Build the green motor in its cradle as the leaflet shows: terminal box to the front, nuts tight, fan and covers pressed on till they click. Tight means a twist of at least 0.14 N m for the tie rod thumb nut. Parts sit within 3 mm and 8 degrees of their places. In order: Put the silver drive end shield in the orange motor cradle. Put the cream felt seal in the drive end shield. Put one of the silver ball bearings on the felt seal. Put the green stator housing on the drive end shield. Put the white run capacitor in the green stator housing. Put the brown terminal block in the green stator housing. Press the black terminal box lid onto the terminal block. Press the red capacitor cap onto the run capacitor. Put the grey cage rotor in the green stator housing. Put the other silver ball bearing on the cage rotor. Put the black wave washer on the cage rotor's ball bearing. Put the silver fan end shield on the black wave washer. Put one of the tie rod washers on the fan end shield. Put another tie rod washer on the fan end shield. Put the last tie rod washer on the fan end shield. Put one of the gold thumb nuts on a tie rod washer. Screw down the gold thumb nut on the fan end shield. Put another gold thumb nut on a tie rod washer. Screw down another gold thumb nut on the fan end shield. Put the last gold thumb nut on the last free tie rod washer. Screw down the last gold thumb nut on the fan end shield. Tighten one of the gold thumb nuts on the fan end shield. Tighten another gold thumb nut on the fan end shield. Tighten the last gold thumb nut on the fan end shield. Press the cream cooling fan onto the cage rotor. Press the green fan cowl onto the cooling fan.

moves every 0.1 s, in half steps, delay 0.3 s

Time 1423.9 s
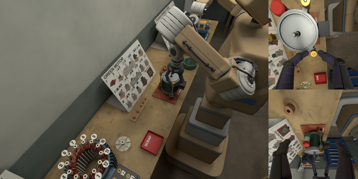C550 R563673461470584455583500444126t500425646i500574647e621595529 L543675407500600499582500443024t500521646i500480647e528566370

L502498498500486500500
L502498496500470500500
L502498496502442500500
L504498498502420500500
L502498498500408500500e496506500
L500498498500408500500
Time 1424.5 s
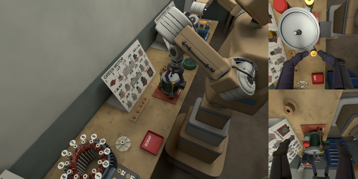C550 R563673461470584455583499444126t500425646i500574647e621595529 L543675407500600499590500455024t500521646i500480647e527567369

L502498498500408500500
L502500496500410500500
L502498496500430500500
L502498498500454500500
L502498498500478500500
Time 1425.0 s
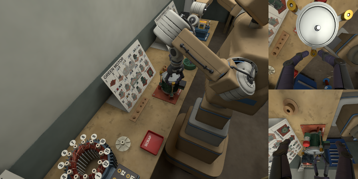C550 R563673461470584455583500444126t500425646i500574647e621595529 L544675408501600500596500527024t500521646i500480647e525569369

hold
hold
hold
hold
hold
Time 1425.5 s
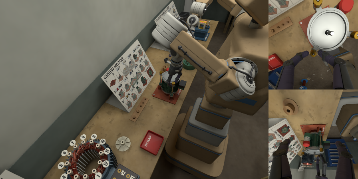C550 R563673461470584455583500444126t500425646i500574647e621595529 L544675408501600500580500560024t500521646i500480647e524570369

hold
hold
hold
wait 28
L500496498
hold
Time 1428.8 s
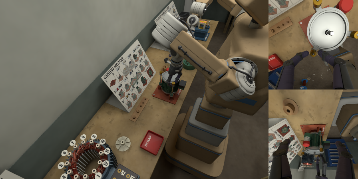C550 R563673461470584455583499444126t500425646i500574647e621595529 L544675408501600500580500560024t500521646i500480647e524570369

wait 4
Lt500496500i500505500
hold
Lt500496500i500505500
Lt500496500i500505500
Lt500496500i500505500
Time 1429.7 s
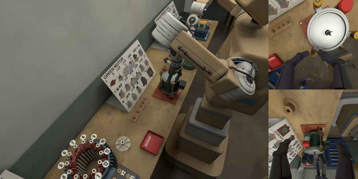C550 R563673461470584455583499444126t500425646i500574647e621595529 L543675408501600500580500560018t500518646i500483647e524570369

Lt500495500i500505500
Lt500495500i500506500
Lt500494499i500507499
Lt500494500i500508499
Lt500499499i500509498
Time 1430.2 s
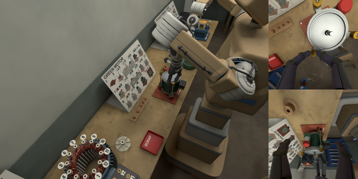C550 R563673461470584455583500444126t500425646i500574647e621595529 L544675408501600500580500560011t500514647i500486648e524570368

L500502496500524500500t500492497i500513495
L500502496500568500500t500480490i500528485e508492504
L502500496500578500500t500470483i500540472
L502502496500546500500t500469482i500542470
L500504498500514500500
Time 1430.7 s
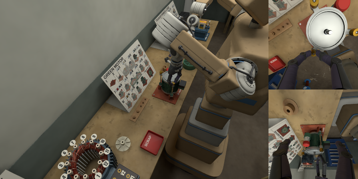C550 R563673461470584455583499444126t500425646i500574647e621595529 L543675408501600500591499542006t500512646i500490647e525569369

Lt500471483
hold
L500502496
Lt500477488i500532480
Lt500492497i500511495
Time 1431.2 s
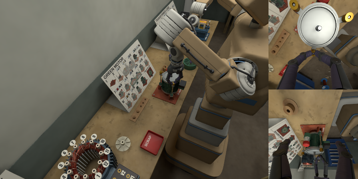C550 R563673461470584455583499444126t500425646i500574647e621595529 L543675408500600499597500524003t500511646i500491647e526568369

Lt500504500i500496500
Lt500511500i500489500
Li500490500
Lt500505500
Lt500501500i500498500
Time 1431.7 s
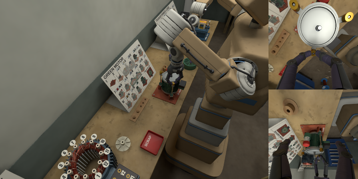C550 R563673461470584455583500444126t500425646i500574647e621595529 L543675408500600499597500523011t500515646i500487647e526568369

hold
hold
hold
hold
hold
L502498500
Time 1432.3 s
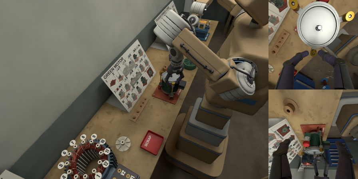C550 R563673461470584455583500444126t500425646i500574647e621595529 L543675408500600499597500523025t500522646i500480647e526568369

L504498500
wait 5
Lt500495500i500505500
hold
Lt500495500i500505500
Lt500495500i500505500
Lt500495500i500505500
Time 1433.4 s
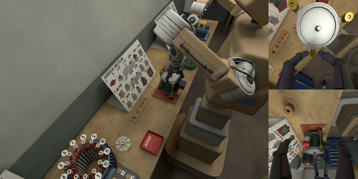C550 R563673461470584455583499444126t500425646i500574647e621595529 L544675408500600499597500523020t500519646i500482647e526568369

Lt500495500i500506500
Lt500495500i500507499
Lt500494500i500508499
Lt500493499i500508498
Lt500494499i500504499
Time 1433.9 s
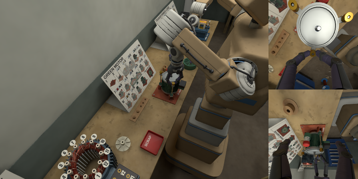C550 R563673461470584455583500444126t500425646i500574647e621595529 L544675408500600499597500523011t500513647i500486648e526568369

L500502498500526500500t500486494i500520491
L500502496500570500500t500476487i500536480
L500502496500578500500t500469480i500545469
L500504492500546500500i500542471
Lt500472482
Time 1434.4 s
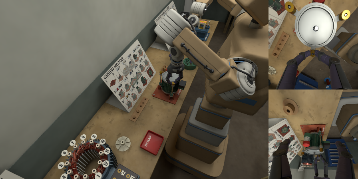C550 R563673461470584455583500444126t500425646i500574647e621595529 L544675408500600499599500510006t500510647i500487647e526568369

Lt500477485i500533477
hold
Lt500501502i500498504
Lt500501503
Lt500518502i500486502
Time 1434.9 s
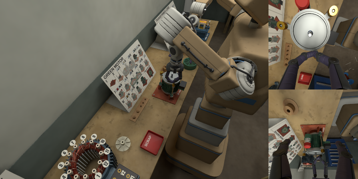C550 R563673461470584455583499444126t500425646i500574647e621595529 L543674409500600501598500481000t500503643i500496642e527567369

hold
Lt500517501
Lt500506500i500495500
hold
hold
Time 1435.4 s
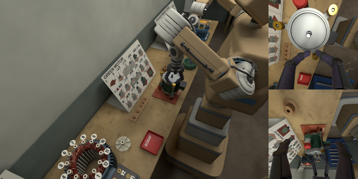C550 R563673461470584455583500444126t500425646i500574647e621595529 L544675408500600500598500481021t500520646i500482646e526568369

hold
hold
hold
hold
Lt500496500i500504500
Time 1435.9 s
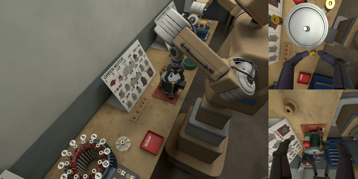C550 R563673461470584455583499444126t500425646i500574647e621595529 L544675408500600500598500481025t500521646i500479646e526568369

hold
Lt500496500i500504500
Lt500496500i500504500
Lt500496500i500504500
Lt500495500i500505500
Lt500495500i500505500
Lt500495500i500506500
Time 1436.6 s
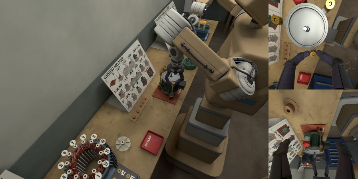C550 R563673461470584455583500444126t500425646i500574647e621595529 L544675408500600500598500481015t500516646i500485647e526568369

Lt500494500i500506500
Lt500499499i500507499
Li500508499
Lt500493497i500509496
Lt500485494i500518491
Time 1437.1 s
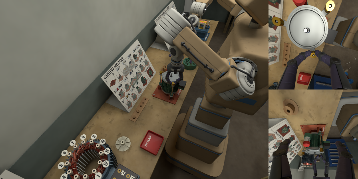C550 R563673461470584455583499444126t500425646i500574647e621595529 L544675409500600500598500481007t500512647i500488648e527568369

Lt500479491i500526485
Lt500479490i500527485
hold
Lt500486493i500521489
Li500522489
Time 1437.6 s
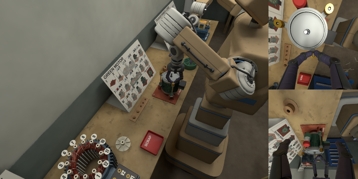C550 R563673461470584455583499444126t500425646i500574647e621595529 L544674409500600501598500481000t500505644i500496644e527567369

Lt500488493
hold
Li500525486
Lt500493496i500525486
Lt500503501i500515492
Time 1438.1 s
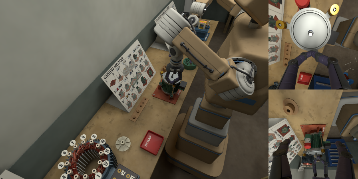C550 R563673461470584455583500444126t500425646i500574647e621595529 L543675409500600500598500482000t500500642i500492646e527567369

Lt500516505i500499498
Lt500524507i500490500
Lt500524507
Lt500523506i500494500
Lt500521506
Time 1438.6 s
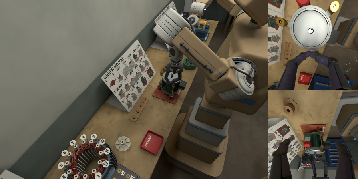C550 R563673461470584455583499444126t500425646i500574647e621595529 L542675409499600501598501482000t500499640i500487646e527567369

Lt500510502
Lt500500501
Lt500497499
hold
hold
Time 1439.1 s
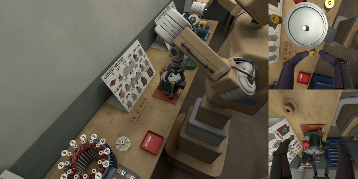C550 R564673461470584455583500444126t500425646i500574647e621595529 L544675407500600500598500481028t500524646i500480646e527568369

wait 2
Lt500499500i500502500
Lt500496500i500504500
Li500504500
Lt500496500i500504500
Lt500496500i500504500
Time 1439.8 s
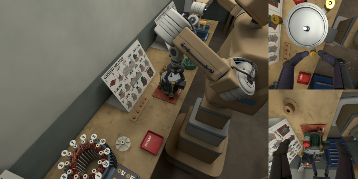C550 R563673461470584455583499444126t500425646i500574647e621595529 L544675408500600500598500481023t500520645i500480646e526568369

Li500504500
Lt500496500i500505500
Lt500496500i500505500
Lt500496500i500505500
L502500496500516500500t500495500i500506500
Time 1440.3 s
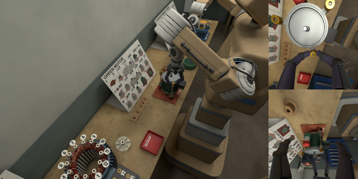C550 R563673461470584455583500444126t500425646i500574647e621595529 L544675408500600500598500481013t500515646i500485647e527568369

L502500494500540500500t500501500i500506500
L502500492498558502500t500501500i500508499
L500500492498566502500t500493498i500510496e508492506
L500502496500548500500t500484494i500520490e506496506
L502502498500522500500t500478490i500529483
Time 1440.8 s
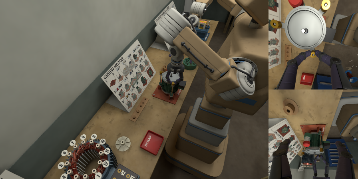C550 R563673461470584455583499444126t500425646i500574647e621595529 L544675408500600500595500469008t500513647i500488648e527567369

Lt500479490i500530483
Lt500479490
Li500528484
Lt500486493i500523487
Lt500504503i500497503
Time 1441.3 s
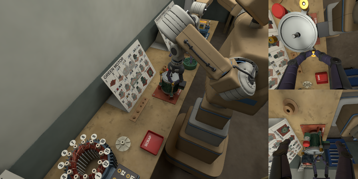C550 R564673461470584455583500444126t500425646i500574647e621595529 L545674409500600500580500440000t500509645i500492646e529565370

Li500499504
Lt500505502
Lt500499500i500503499
Lt500489496i500516492
L496502490500500500500i500515492
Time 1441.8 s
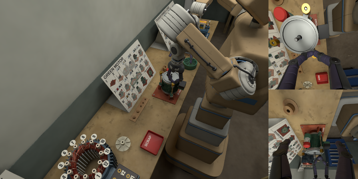C550 R563673461470584455583499444126t500425646i500574647e621595529 L544674409500600500580500440000t500509645i500493647e528565370

Lt500497498i500505496
L494502486t500509501i500491500
Lt500514501i500485501
Lt500512501i500487501
hold
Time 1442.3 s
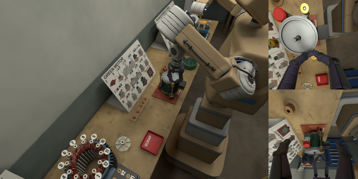C550 R563673461470584455583499444126t500425646i500574647e621595529 L545675409501600501580500440000t500507644i500495645e528566369

Lt500502500
hold
hold
hold
hold
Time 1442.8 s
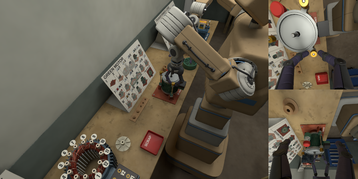C550 R563673461470584455583500444126t500425646i500574647e621595529 L543675407500600500580500440025t500521646i500480646e528566370

hold
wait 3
L502496498
L502488498
L502478498
L500470496
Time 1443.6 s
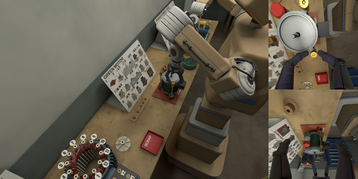C550 R563673461470584455583499444126t500425646i500574647e621595529 L544675408500600500580500440025t500521646i500480646e528566370

L500468496
L500478496
L500490498500496500500
L498494502500478500500
L494492504500456500500
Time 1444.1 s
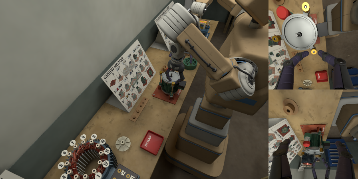C550 R563673461470584455583500444126t500425646i500574647e621595529 L544669408500600500580500440025t500521646i500479646e529562367

L488494506500428500500
L484496506500404500500
L482498508500394500500e490512500
L482498508500392500500e490512502
L484498510500394500500e488514504
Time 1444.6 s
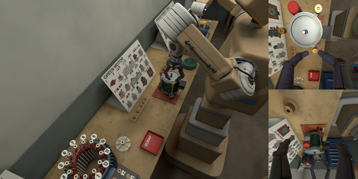C550 R563673461470584455583500444126t500425646i500574647e621595529 L541668409500600500597500475025t500521646i500479646e528564366

L484498510502392500500e488516502
L482498510502392500500
L482496510500390500500
L482496510500392500500
L482498510500392500500
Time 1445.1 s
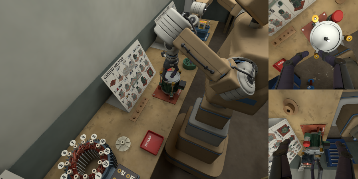C550 R563673461470584455583500444126t500425646i500574647e621595529 L537668412501600500581499558025t500521646i500479646e526566367

L482498510500394502500
L482498508500394502500
L486496510500392500500e494516508
L490498512500392500500e496516510
L494498516500392500500e496518516
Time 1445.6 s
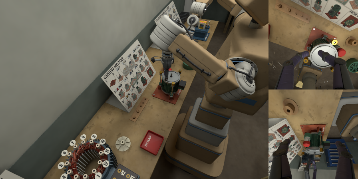C550 R563673461470584455583500444126t500425646i500574647e621595529 L531668416500600501487500599025t500521646i500479646e522573367

L496500518500394500500e496522518
L498498520500392500500e498522520
L500498520500392500500e500522520
L500496520500394500500e500520518
L500498518500392500500e506508520
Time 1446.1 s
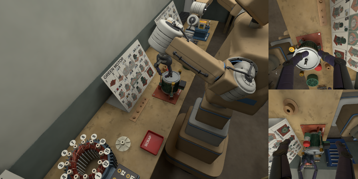C550 R563673461470584455583500444126t500425646i500574647e621595529 L529668420500600501416500555025t500521646i500479646e521576370

L500498518500392502500e510504520
L500498520502392502500e512500520
L502498520502392500500e510506520
L500496518502390500500e510504520
L500498518500392500500e510508520
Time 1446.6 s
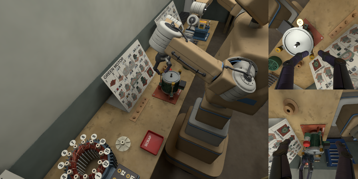C550 R563673461470584455583499444126t500425646i500574647e621595529 L528668426499600500412499453025t500521646i500479646e523579376

L500498518500396500500e512506522
L500500516502412500500e512504518
L500498510502436500500
L500498502500466500500
L500500498
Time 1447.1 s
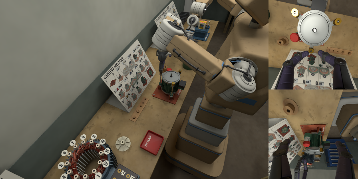C550 R563673461470584455583499444126t500425646i500574647e621595529 L529668431499600500479499402025t500521646i500479646e525580380

L502512498
L502522498
L500524498502500500500
L500518496
L502510496
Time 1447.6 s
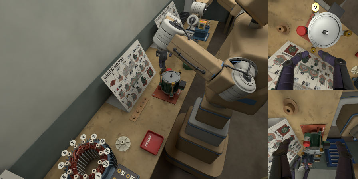C550 R563673461470584455583500444126t500425646i500574647e621595529 L528670433499600499509499400025t500521646i500479646e526582382

L502502496
hold
hold
L502500496
L502502498
